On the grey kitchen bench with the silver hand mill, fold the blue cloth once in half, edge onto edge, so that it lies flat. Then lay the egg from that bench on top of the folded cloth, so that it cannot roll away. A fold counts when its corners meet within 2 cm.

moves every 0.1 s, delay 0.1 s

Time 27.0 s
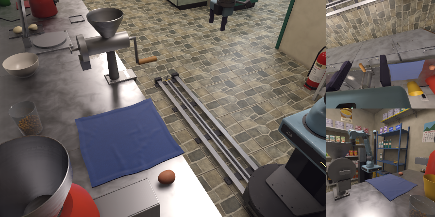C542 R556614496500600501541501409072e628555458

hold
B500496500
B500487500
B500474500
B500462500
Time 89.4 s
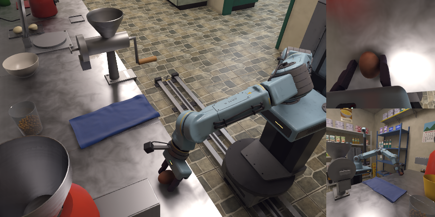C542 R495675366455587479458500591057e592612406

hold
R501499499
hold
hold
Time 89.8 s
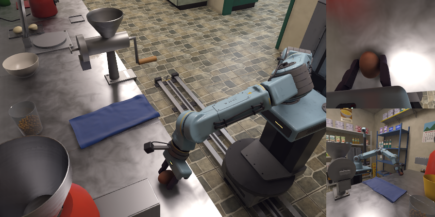C542 R495675365455587479458500591049e593612406

R500500500500500500491
hold
hold
R500500500500500500496
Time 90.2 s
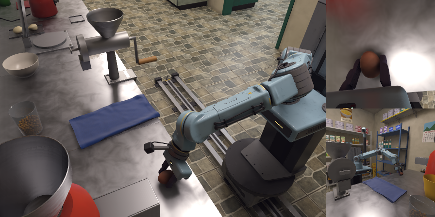C542 R495675365455587479458500591042e593612405

hold
hold
R496488506
R492477514
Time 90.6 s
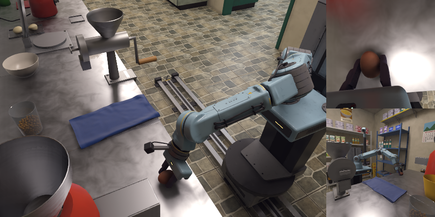C542 R495674366455587479458500591042e593612405

R485479525499500500500
R478488533
R473495538
R472498539
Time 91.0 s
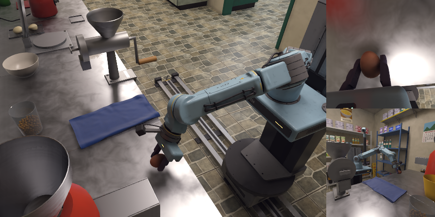C542 R488667377454586479458500591042e589606411

R471499540
R471500540
R471499541
R471500540499500501500
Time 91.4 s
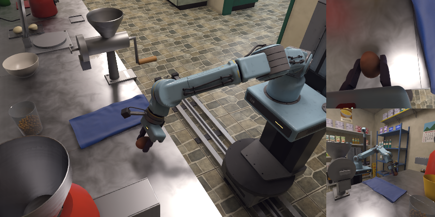C542 R475666395455587479458500591042e578605419

R471499540
R470499541
R471500539
R471500540
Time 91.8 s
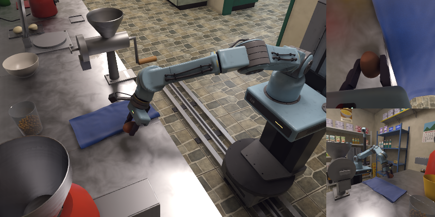C542 R462666413454586478458500591042e567606430

R471499541
R472501539500500501500
R477508534
R484514525
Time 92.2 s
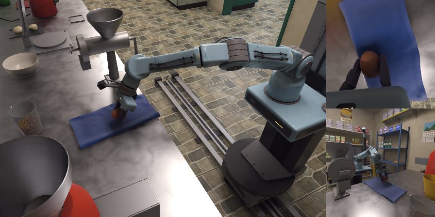C542 R450667430453586478458500591042e556611443

R491516515
R496515507
R500508501
hold
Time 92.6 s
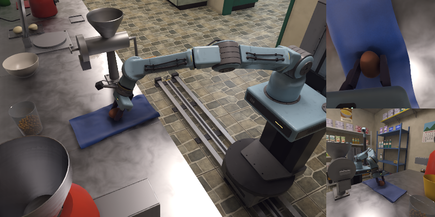C542 R446673436453586478458500591042e551616448

hold
R500501500
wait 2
R499500500500500500510
R499500501500500500514
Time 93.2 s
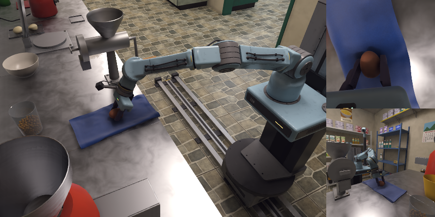C542 R447673436453586478458500591042e551617447

R499501502
R500498503500500500504
R505488505
R511478508500500500504
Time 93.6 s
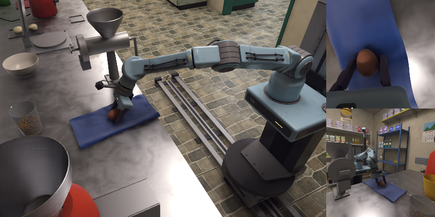C542 R446673437453586478458500591058e551617448

R516472508
R517470508500500500505
R519467509
R522465510500500499505
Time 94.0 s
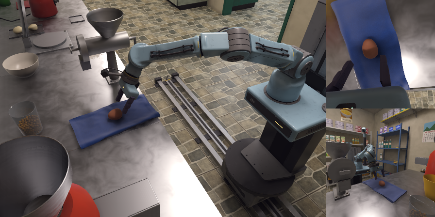C542 R453660441453585478458500591067e557605447

R523464511
R520466510
R512479506
hold
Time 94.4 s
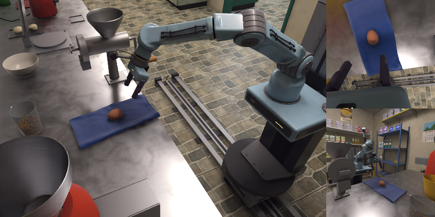C542 R462645445453586478458500591072e566590447

hold
R500501500
hold
hold
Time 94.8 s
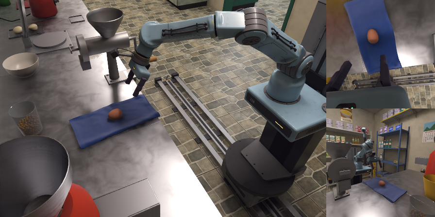C542 R463645445454586478458500591072e567589447

hold
hold
hold
hold
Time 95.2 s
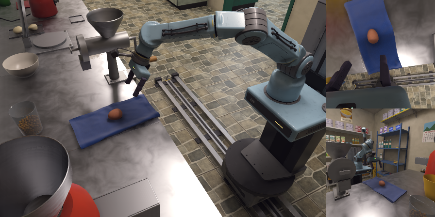C542 R463645445454586478458500591072e567589447

hold
hold
hold
hold
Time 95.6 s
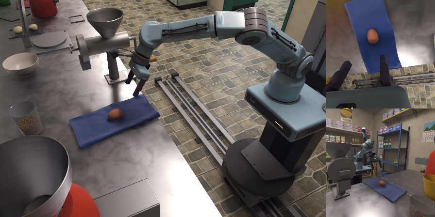C542 R463645445454586478458500591072e567589447

done
